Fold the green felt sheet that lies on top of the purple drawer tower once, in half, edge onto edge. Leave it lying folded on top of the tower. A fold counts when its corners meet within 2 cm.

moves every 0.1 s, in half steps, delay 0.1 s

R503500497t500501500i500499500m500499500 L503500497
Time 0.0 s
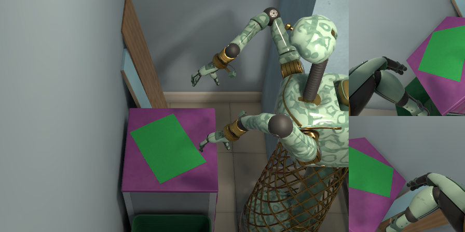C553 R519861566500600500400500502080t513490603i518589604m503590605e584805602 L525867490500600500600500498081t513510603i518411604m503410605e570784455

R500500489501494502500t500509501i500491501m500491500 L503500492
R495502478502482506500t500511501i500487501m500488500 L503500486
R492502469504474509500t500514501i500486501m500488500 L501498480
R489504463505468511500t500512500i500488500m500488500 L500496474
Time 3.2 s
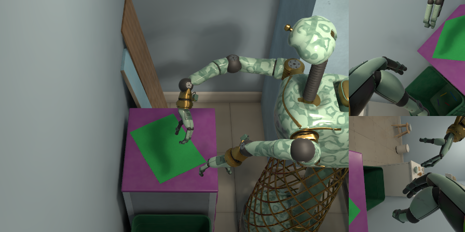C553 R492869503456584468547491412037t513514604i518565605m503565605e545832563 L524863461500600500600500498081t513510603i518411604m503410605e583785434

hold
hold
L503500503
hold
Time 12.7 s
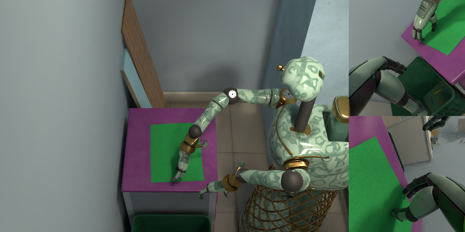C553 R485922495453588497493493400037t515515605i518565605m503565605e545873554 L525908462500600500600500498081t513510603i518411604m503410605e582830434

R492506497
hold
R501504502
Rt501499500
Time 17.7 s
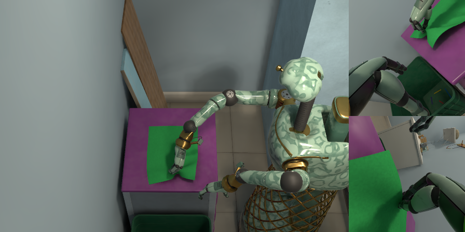C553 R483913496453586480496475403000t511533605i518542606m503536604e545874562 L524908461501600500600499498081t513510603i518411604m503410605e583830434

R506446521479500502500t503519492i498486494
Rt503521491i498484493m501496498
R503500501t503519493i497485494
Rt502513495i498489496m499498499
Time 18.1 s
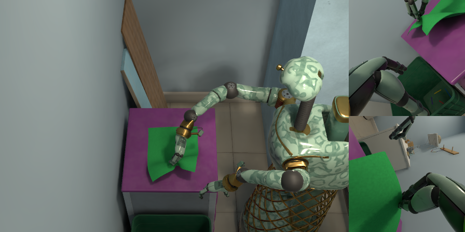C553 R483906499452583472496467406000t512533605i518542606m505536604e546873566 L524908462500600500600500498081t513510603i518411604m503410605e583830433

R504500500t502511496i499491496
Ri498491497
hold
hold
hold
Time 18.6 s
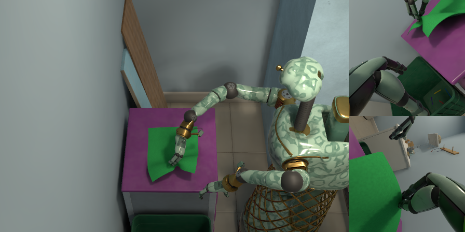C553 R483906499452583472496467406000t511534605i518543606m503536604e546873567 L524908462500600500600500498081t513510603i518411604m503410605e583830433

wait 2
R506468519483500500500
R507436538468500500500
R507434549464498502500t502512496i499490496
R507446549462498503500t502514495i499488495
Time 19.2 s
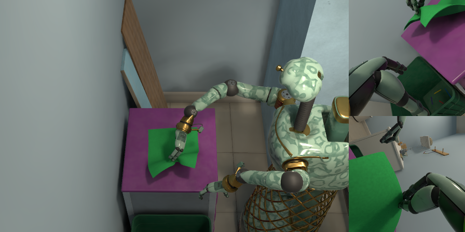C553 R484897503452578460496452412000t511534605i518543606m503536604e548875575 L524908462500600500600500498081t513510603i518411604m503410605e583830433

R506458545461498501500t503516494i499487495m501497498
R505466543463500500500t503518493i498486494m501496498
R504476542464500502500t503520492i495486494
R506484541464500502500t503521491i494486493m501495497
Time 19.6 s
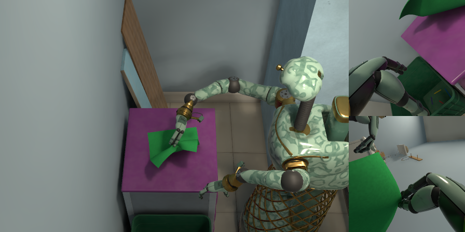C553 R485888513452563439497429429000t511535604i519542605m504536604e552884582 L524908462500600500600500498081t513510603i518411604m503410605e583830433

R505492543464500502500i498484493
R506502547464498502500t504521491
R505522561468498500500
R505540571477500501500i498484492
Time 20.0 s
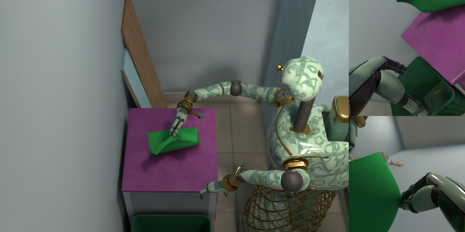C553 R485886523452543424499413451000t510535604i517542605m503536604e556894585 L524908462500600500600500498081t513510603i518411604m503410605e583830433

R505540561487500501500
R506532541
R504518520
R504506505500500500500t504517493i498485494m501496498
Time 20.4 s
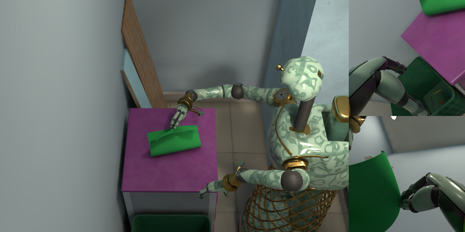C553 R485894535452536420499409459000t511536604i518542606m503536604e558898585 L524908462500600500600500498081t513510603i518411604m503410605e583830433

Rt503511496i498489496m501498499
Rt503509497i499490496m501499499 L502500499
hold
hold
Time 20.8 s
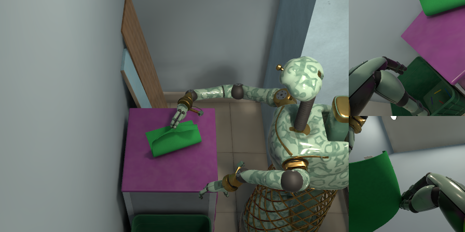C553 R486894535452536420499409459000t511535604i518542606m503537605e558898585 L524908462500600500600500498081t513510603i518411604m503410605e583830433

R503498497
R502498495
hold
hold
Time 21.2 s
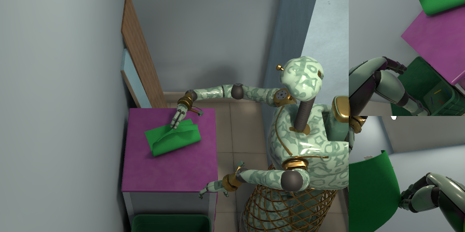C553 R485894535452536420499409459000t512535605i520542606m504537604e558898585 L524908462500600500600500498081t513510603i518411604m503410605e583830433

hold
hold
hold
R502510510504504500500
R500520522507508501500
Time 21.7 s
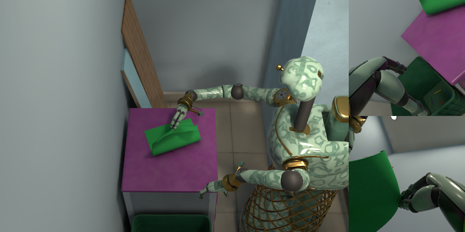C553 R485894535451536421499409459000t512535605i520542606m504537604e558898586 L524908462500600500600500498081t513510603i518411604m503410605e583830433

R501526530510512503500
R500530532512512504500
R499528529512510504500
R500520522510510503500
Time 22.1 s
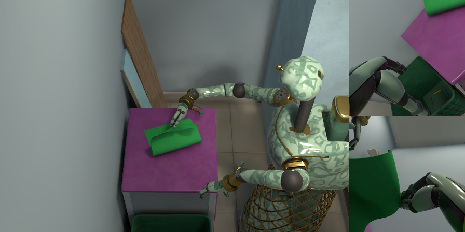C553 R484901542444541428497412452000t512535605i520542606m504537604e561899588 L524908462500600500600500498081t513510603i518411604m503410605e583830433

R502510510
hold
hold
R502506504512498502500
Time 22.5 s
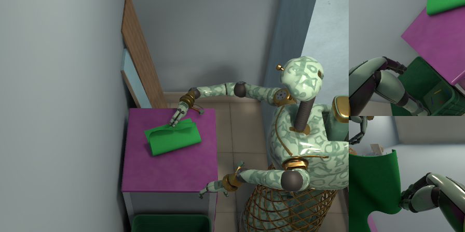C553 R484903544442543431496414450000t512535605i520542606m504537604e562899589 L524908462500600500600500498081t513510603i518411604m503410605e583830433

R500514511521498504500
R499516513526498506500
R500520515531498507500
R499522513533496506500
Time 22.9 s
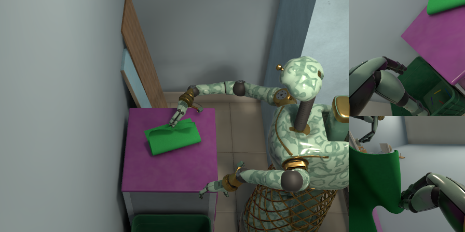C553 R483907547441552438500423436000t512535604i520542606m504537604e560895589 L524908462500600500600500498081t513510603i518411604m503410605e583830433

R498520512533496506500
R499520509533498506500
R501522508533498506500
R502522506533496506500
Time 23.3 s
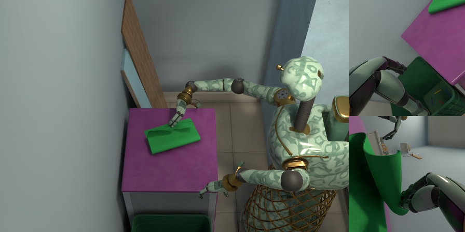C553 R482912551440563451505442419000t512536604i520543606m504537604e558892589 L524908462500600500600500498081t513510603i518411604m503410605e583830433

R503520503533496506500
R503516501526498505500
R502512499517498504500
R504504498510500503500
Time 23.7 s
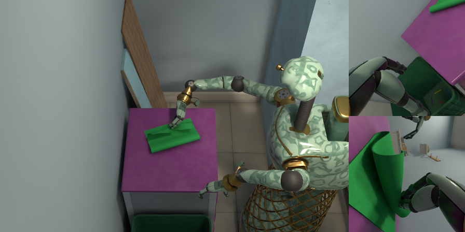C553 R482917552438569464509461409000t512536604i520543606m504537605e558889589 L524908462500600500600500498081t513510603i518411604m503410605e583830433

hold
R504500498500500500500
R504500498
hold
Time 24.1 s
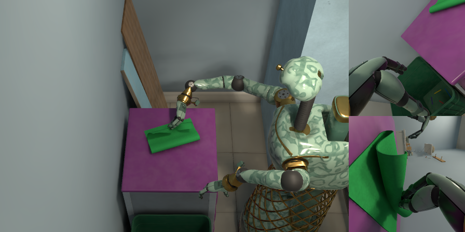C553 R482917552437570466510463408000t512536604i520543606m504537605e558889590 L524908462500600500600500498081t513510603i518411604m503410605e583830433

hold
R505498496i497491496
Rt502507498i497493498m500500499
R501492508502502499500t501496500i499503500m500509501
R496480521504504500500t501482500i499517500m499523501
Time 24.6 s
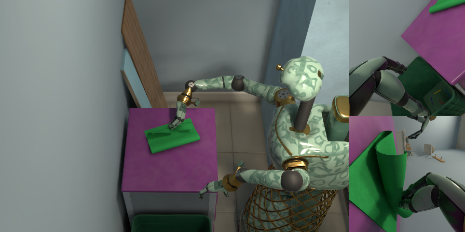C553 R482917552438570466509463408000t511536604i519544606m503539605e558889590 L524908462500600500600500498081t513510603i518411604m503410605e583830433

R498462531507506501500t502472500i500526499m500527501
R504446537513508499500t501465499i499531499m500532500
R515436533516506496500t501471500i499531499m501531500
R527434524515504494500t500479499m500524500
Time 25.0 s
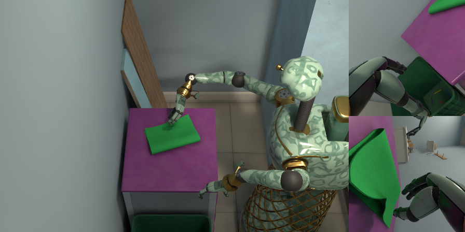C553 R481908560437573474505470405052t513506605i518572606m503570606e560881594 L524908462500600500600500498081t513510603i518411604m503410605e583830433

R537434515513502495500t500488498m500514499
R541436509512502493500i500504499
R536446505510502494500
R527460502507502495500
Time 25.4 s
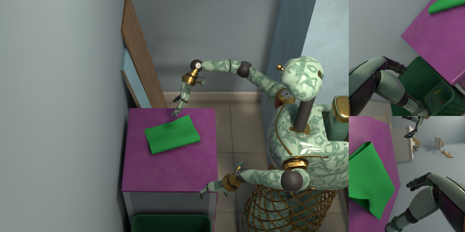C553 R489893564440578483501480402080t513491603i518588605m503589605e566872599 L524908462500600500600500498081t513510603i518411604m503410605e583830433

R515480500503502497500
R506494500502500499500
hold
R503500497
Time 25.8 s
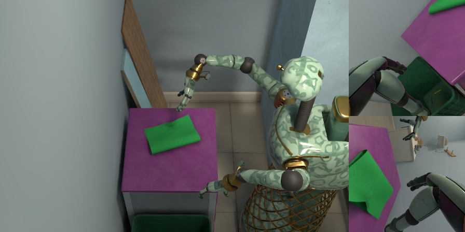C553 R491890564441580486500483402080t513490603i518589604m503589605e566871599 L524908462500600500600500498081t513510603i518411604m503410605e583830434

hold
hold
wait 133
R500516494498496501500t500510501i500492501m500494500
R493534488496490500500i500486501m500488500
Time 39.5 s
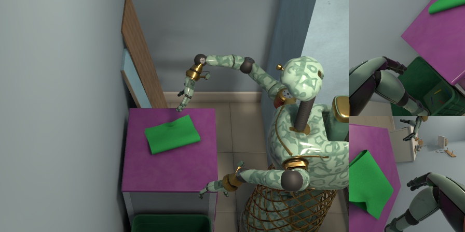C553 R491890564441579485501482402080t513490603i518589604m503589605e566872599 L524908462500600500600500498081t513510603i518411604m503410605e583830434

R487550484493486499500t500509501i500491501m500488500
R486562482491484499500t500506500i500496500m500495500
R485566480491482499500
R487562479493482499500t500508501i500495500m500499500
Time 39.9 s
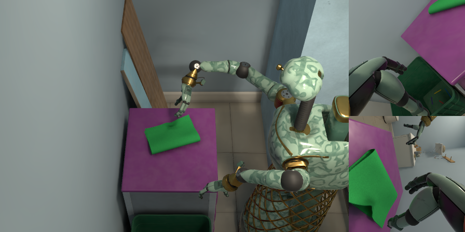C553 R488902560444579474512476404064t513501604i518578606m503578605e560878593 L524908462500600499600500498081t513510603i518411604m503410605e583830434

R491552484493486499500t500501500i500498500m500497500
R493542488496490500500
R494536485498490501500
R501534480503492501500
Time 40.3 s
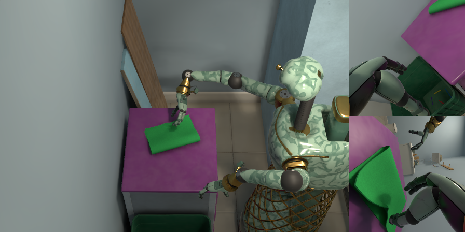C553 R485914557448577464522471407059t513504604i518575606m503576605e551882580 L524908462500600499600500498081t513510603i518411604m503410605e583830433

R504532479507498501500
R506522483507500501500
R507512486507500501500
hold
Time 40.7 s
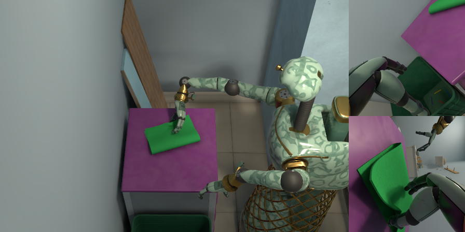C553 R484920553448578465525475406060t513503604i518575606m503575605e551884581 L524908462500600500600500498081t513510603i518411604m503410605e583830433

R507500497
hold
hold
hold
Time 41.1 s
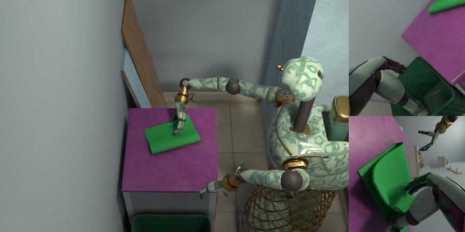C553 R484920553448579466525476406060t513503604i518575606m503575605e552884581 L524908462500600500600500498081t513510603i518411604m503410605e583830433

hold
R507498497
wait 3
R508500499
R509502501
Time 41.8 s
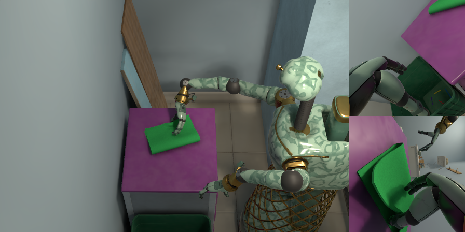C553 R485920552448579466525476406060t513503604i518575606m503575605e552884582 L524908462500600500600500498081t513510603i518411604m503410605e583830433

R506504500503500501500
R506504498510500503500t500499500i500502500m500501500
R507502495514500503500t500496500i500503500m500503500
R507502491512500504500t501497501i500501500m500501500
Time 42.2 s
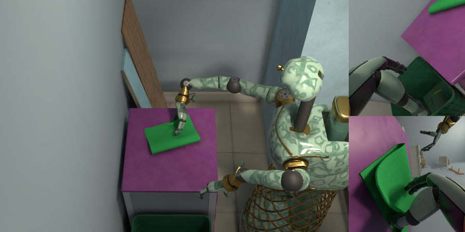C553 R485921553447580470525481405060t512503604i518576606m503576605e553884584 L524908462500600500600500498081t513510603i518411604m503410605e583830433

R507502491510498504500t501494500i500504500m500505500
R508504493508498503500t501498500i500502500m500502500
R508502493504498500500t501493500i500506500m500506500
R506502493503498501500t501496500i500502500m500502500
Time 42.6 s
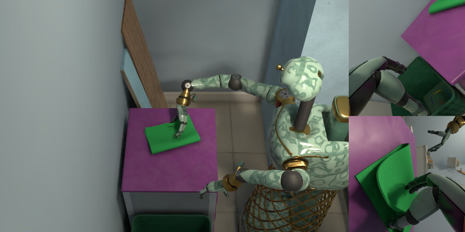C553 R486922551446580476527489404069t512498604i518579606m503580605e554883586 L524908462500600500600500498081t513510603i518411604m503410605e583830433

R505502491503498501500t502492498i500506499m500507500
R506504493i500503500m500504500
R506504493500498500500t503492497i500507499m500507500
R506502493500498500500t503493498
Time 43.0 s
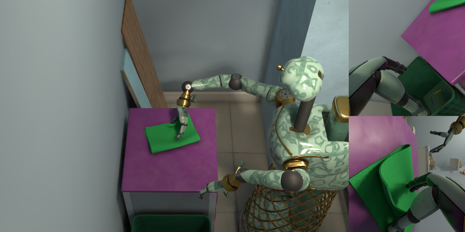C553 R486922550446581476528491404080t511491603i518586605m503586605e554883586 L524908462500600500600500498081t513510603i518411604m503410605e583830434

hold
R504502498500500500500
R504502498t503500500
Rt503502500
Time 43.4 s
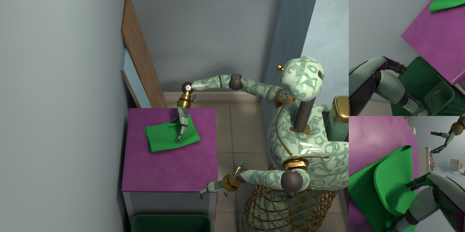C553 R486922549446581477529491405080t512484601i518588605m503589605e554883586 L524908462500600500600500498081t513510603i518411604m503410605e583830434

Rt503503501
Rt503504501
Rt503504502
R504490498t503505502
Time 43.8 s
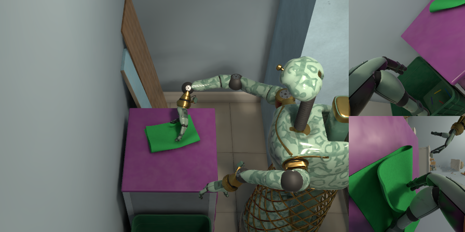C553 R486923549446581477529492405080t512486601i518588605m503589605e554883586 L524908462500600500600500498081t513510603i518411604m503410605e583830434

R503474501500502500500
R503452507498508501500t501503501
R507430517498514501500t498500501
R514426533496518500500
